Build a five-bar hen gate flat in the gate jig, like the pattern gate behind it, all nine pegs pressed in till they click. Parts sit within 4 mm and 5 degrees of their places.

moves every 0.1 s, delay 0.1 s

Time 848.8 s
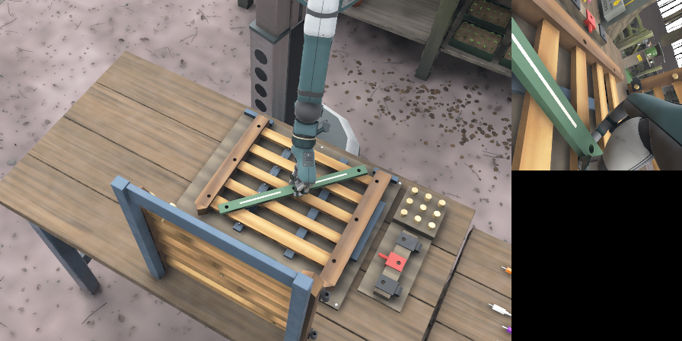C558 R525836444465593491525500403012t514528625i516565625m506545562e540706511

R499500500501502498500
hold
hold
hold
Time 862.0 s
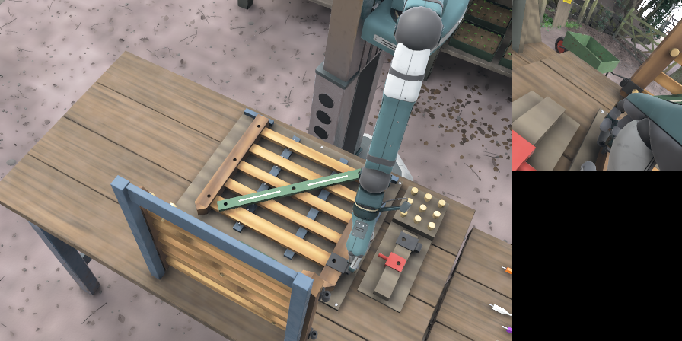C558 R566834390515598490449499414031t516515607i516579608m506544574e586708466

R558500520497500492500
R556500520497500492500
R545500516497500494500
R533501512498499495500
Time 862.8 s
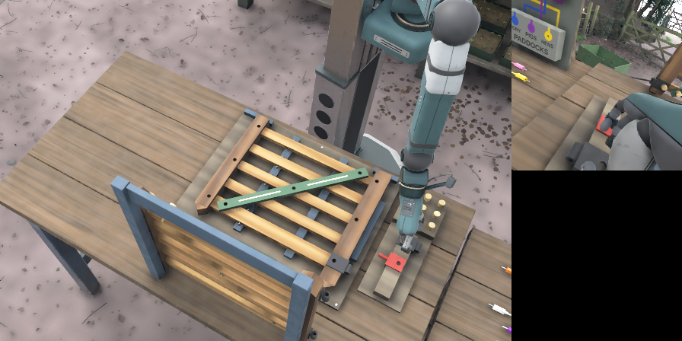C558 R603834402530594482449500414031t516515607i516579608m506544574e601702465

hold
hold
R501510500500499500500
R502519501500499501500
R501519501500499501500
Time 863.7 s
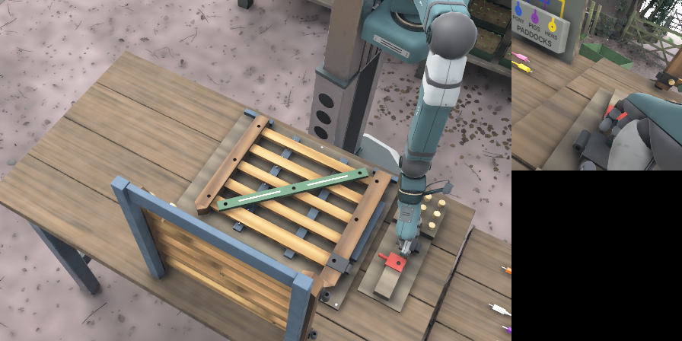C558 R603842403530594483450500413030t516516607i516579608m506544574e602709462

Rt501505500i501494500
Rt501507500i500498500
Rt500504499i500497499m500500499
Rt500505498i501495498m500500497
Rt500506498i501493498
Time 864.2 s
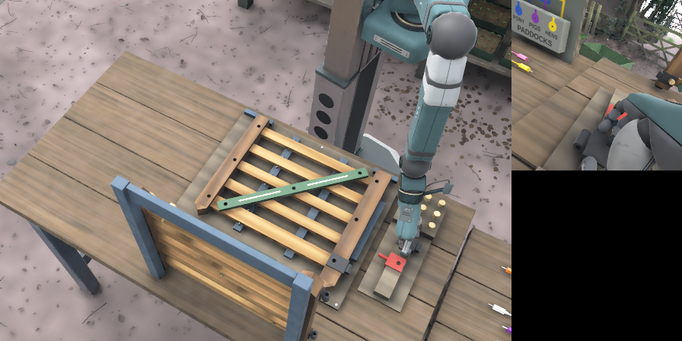C558 R603842403530594483450500413024t517521607i516575607m506544574e602709462

Ri501494499m500500497
Rm500500497
Ri501494499m500500497
Rt501506499i501493499m500500497
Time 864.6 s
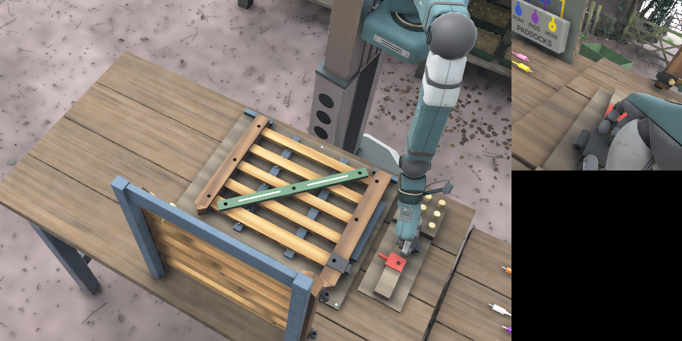C558 R603842403529594483450500413021t516522606i517573607m506544569e601709462

Rt501507499m500500497
R500500500m500500497
R500499500
R500492499i501493498m500500497
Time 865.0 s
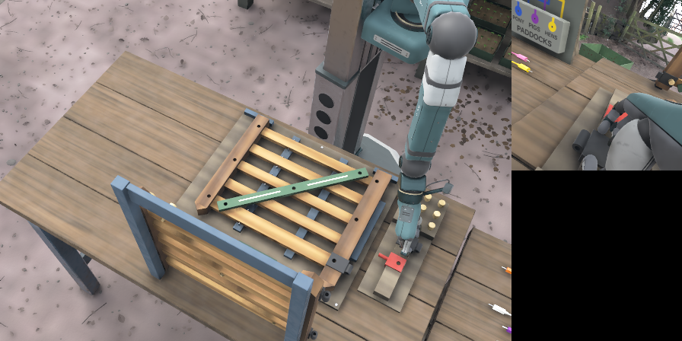C558 R603842403529594483450500413021t517522607i517572607m506544566e601709462

R500483500
R498477507
R495476515501500501500t500508497i501492497m500501499
R491478525501500502500
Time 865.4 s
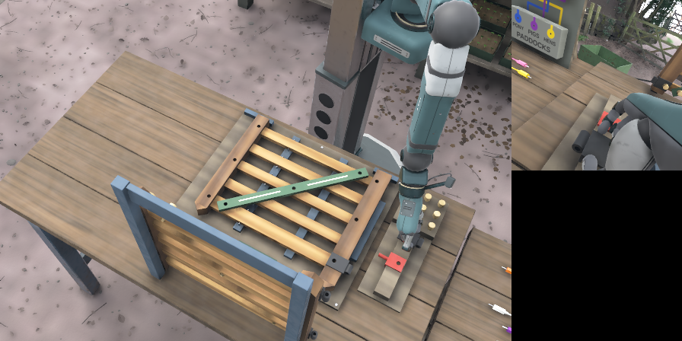C558 R602835404529594483450500413021t517522607i517572608m506544563e601704465

R488482533502500503500
R487486538502500503500
R487489540502500503500
R488494541502501503500
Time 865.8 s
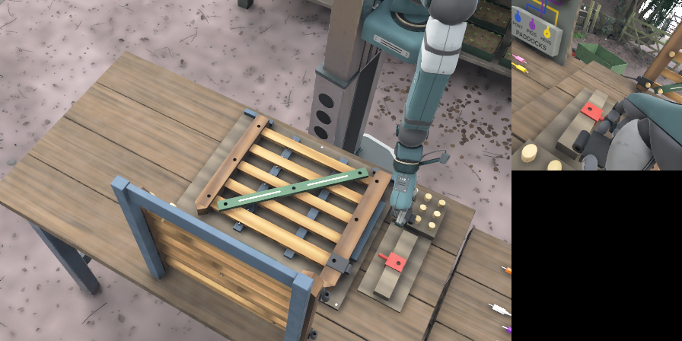C558 R597828419525596485450499413021t517522607i517572608m506545563e599693471

R489499541502501503500
R490505541502500503500
R491509539503500503500
R493509533502500503500
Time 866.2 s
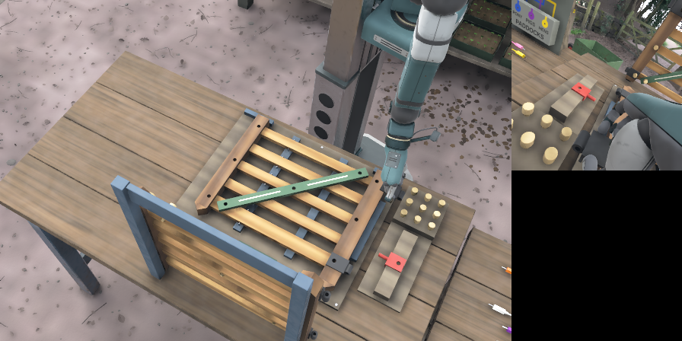C558 R593827435521597487450499414021t517522607i517572608m506545563e595690474

R495508524501500502500
R497504512
R499501504501500500500
hold
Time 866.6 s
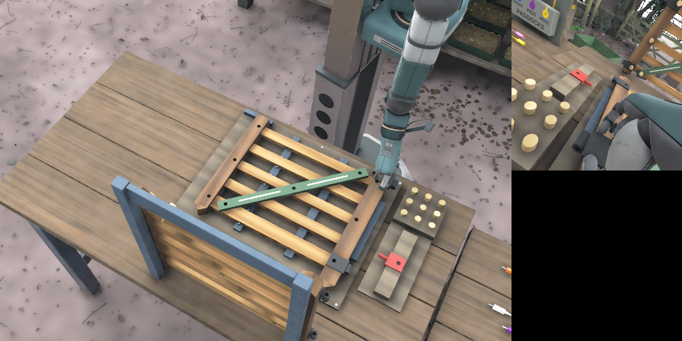C558 R591831446518598489449500414021t517522607i517572608m506545563e591692473

R500500500
R499502500
R499510500
R498518501500500501500
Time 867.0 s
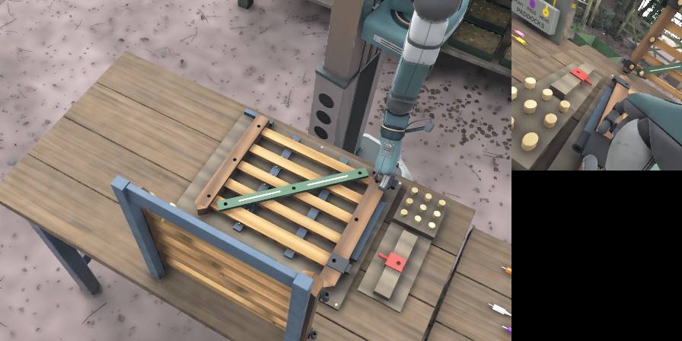C558 R591831446518598489449500414021t517522607i517572608m506545563e591692473

R497517501
R497512501
hold
hold
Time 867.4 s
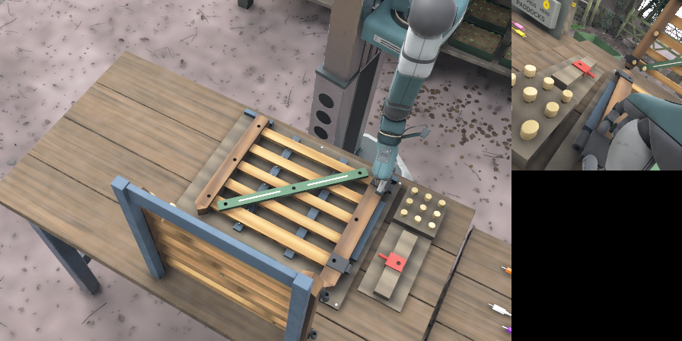C558 R590838446518598489449500414021t517522607i517572608m506545563e590699469

R500500501501500500500
hold
R499500500
Rt500506498i501494498
R500500500t500502499i500498499
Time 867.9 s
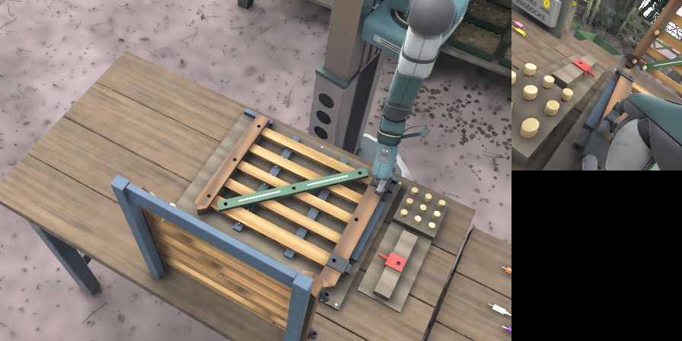C558 R590838446518598490449500414021t517522607i517572607m506545563e589700469

Rt500499500i500501500
Rt500497500i500504500
Rt498495500i499506500
Rt499494500m500499505
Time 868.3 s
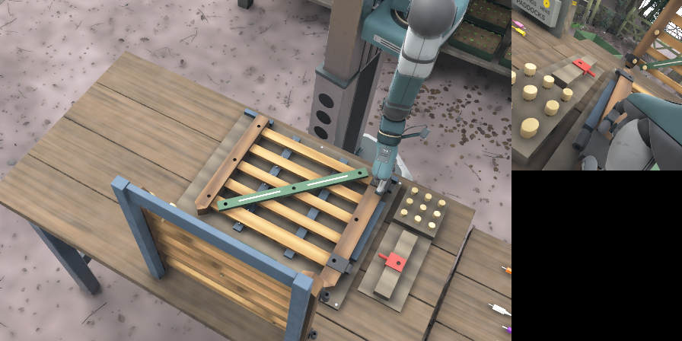C558 R590838446518598490449500414023t517521607i517573607m506545563e589700469

Rm500498507
Rm500499509
hold
Rm500501504
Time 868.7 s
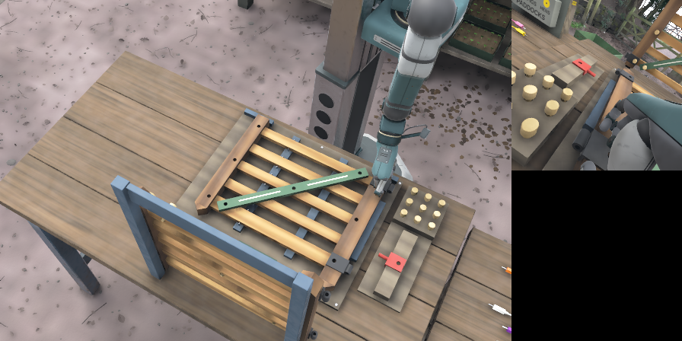C558 R590838446518598490449500414030t516516607i516578607m506543569e589700469

hold
Rm500500502
hold
R500499499
R499493492
R499488482499500500500
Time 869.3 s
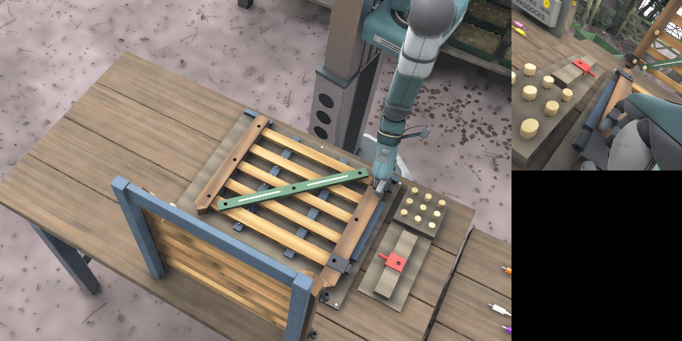C558 R590838446518598490449500414030t516516607i516578607m506543574e589699469

R498491467499500499500
R498496454499500498500
R498499447499500498500
R498500445499500498500
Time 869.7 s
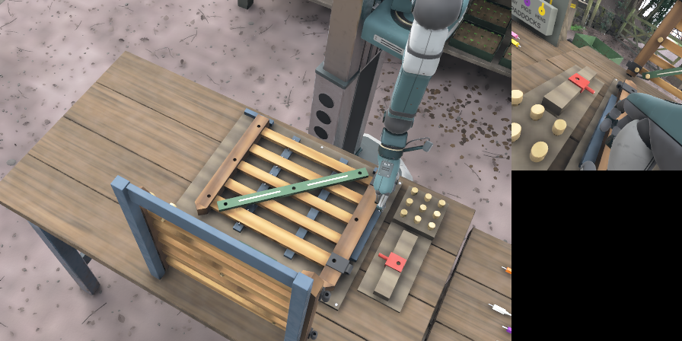C558 R589834430520597489449500414030t516516607i516578607m506543574e592696470

R499500446499500498500
R500499446498500498500
R501500447
R501500451498500499500
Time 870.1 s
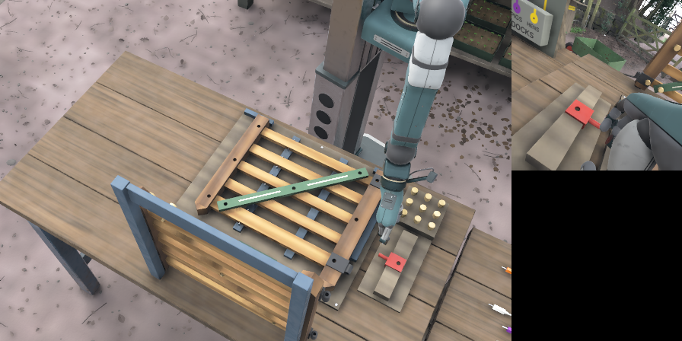C558 R589835406522597487449500414030t516516607i516578607m506543574e594700467

R501500461499500499500
R501499472499500499500
R500499486
hold
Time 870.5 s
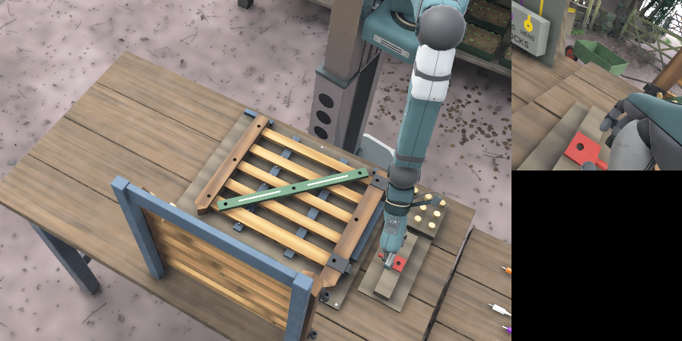C558 R589834391524596486450500414030t516516607i516578607m506543574e595706464

hold
hold
R500510499499501499500
R500519499499502498500
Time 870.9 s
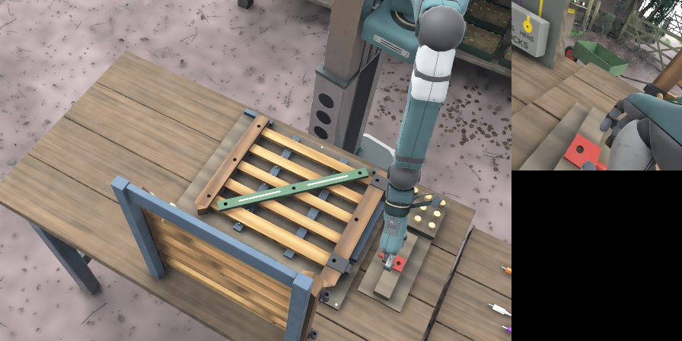C558 R589835390524596486449500414030t516516607i516578607m506543574e595707464

R500519499499502499500
R500514500
R500508501
hold
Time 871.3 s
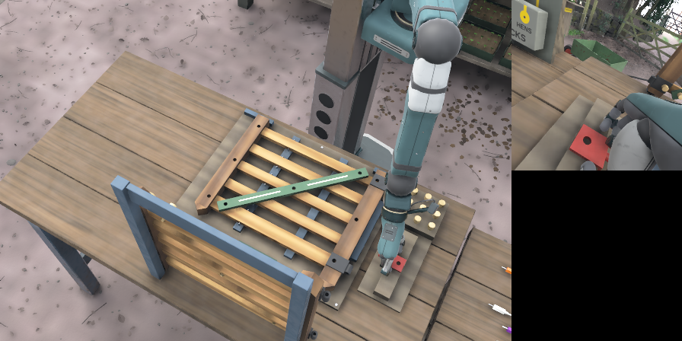C558 R589842390525596484448500415030t516516607i516578607m506543574e595713462

R500501500
hold
Rt501505499i501494500
Rt501507500i500498500
Rt500504500i500497500m500500499
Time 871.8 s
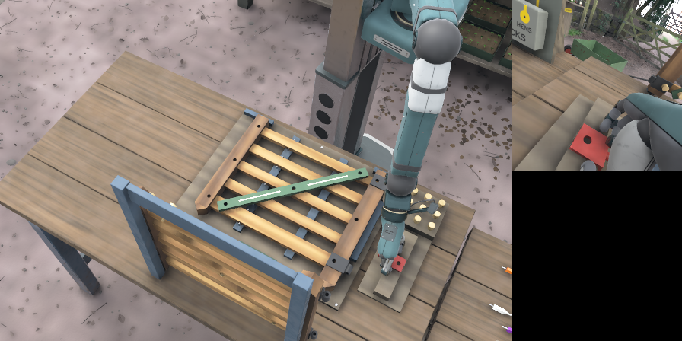C558 R589842390525596484448500415029t516516607i516577607m506543574e595713462

Rt500505499i501495499m500500497
Rt500506498i501493498
Ri501494498m500500497
Rm500500497
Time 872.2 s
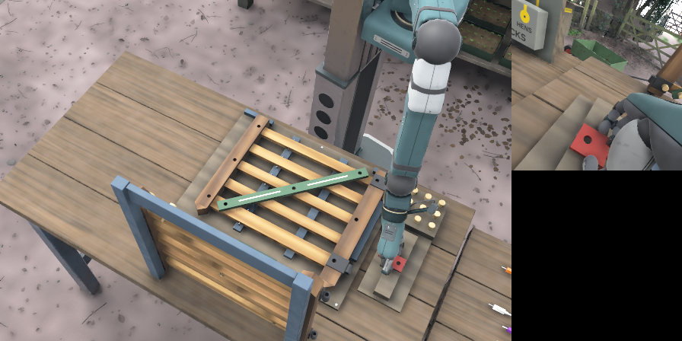C558 R589842390525596484448500415021t516522606i517572607m506543571e595714462

R500500500500500500500t501506499i501495499m500500497
Rt501507499i501493499m500500497
Rm500500497
hold
R500499500i501493498m500500497
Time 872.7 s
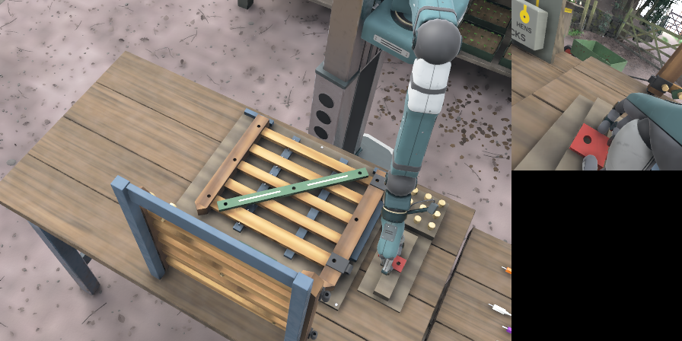C558 R589842390525596484448500415021t517522607i517572607m506544568e595713462

R500491501
R498481501500499501500m500500497
R492477504502496504500
R486480508503493508500
